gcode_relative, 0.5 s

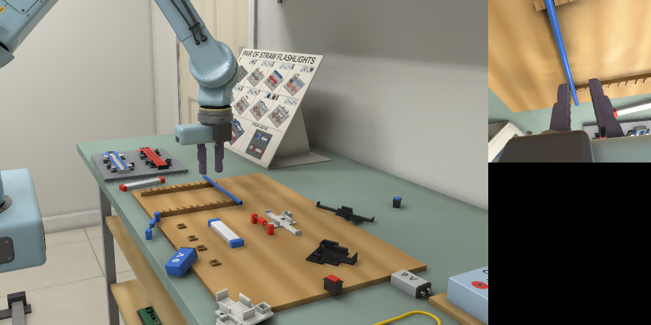R 514 -9 64, 0 0 -100, -100 0 0, 22. Base. Camera 154 -877 333, 42 87 -27, 90 -44 0

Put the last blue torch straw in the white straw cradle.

G91 G1 X7.9 Y-18.0 Z-6.2
